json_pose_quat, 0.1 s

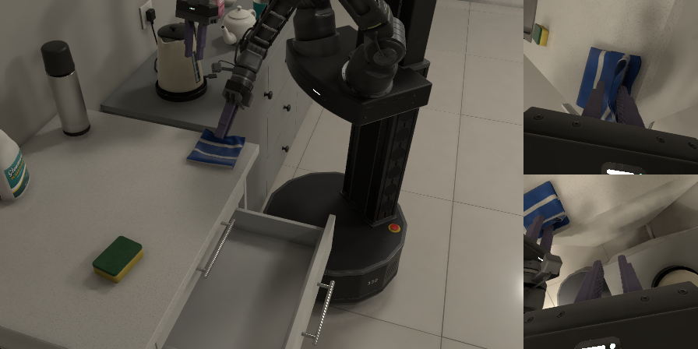R 521 -70 1082, 21 15 -97, 57 -82 0, 26. L 534 140 939, 61 44 -66, -42 -53 -74, 22. Camera 963 1243 1807, -34 -68 -65, -89 45 0
{"right": {"position": [0.521, -0.070, 1.082], "rotation": [0.040, -0.946, -0.295, -0.124], "gripper": 0.026}, "left": {"position": [0.534, 0.140, 0.939], "rotation": [0.350, -0.846, 0.337, -0.220], "gripper": 0.022}}

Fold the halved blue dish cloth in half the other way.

{"left": {"position": [0.528, 0.137, 0.956], "rotation": [0.346, -0.848, 0.337, -0.219]}}
